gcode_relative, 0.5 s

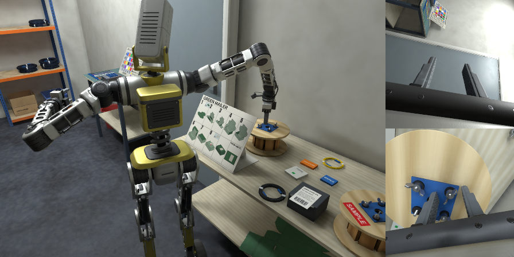R 61 -633 946, 0 0 -100, 77 -64 0, 43. L 419 394 1129, 91 -41 0, 0 0 100, 50. Base. Camera -1119 223 1620, 84 -29 -46, -34 -94 -2

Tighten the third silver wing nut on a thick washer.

T1 G91 G1 X-1.1 Y-0.6 Z0.0 A-0.1 B-0.1 C56.4 S43.2
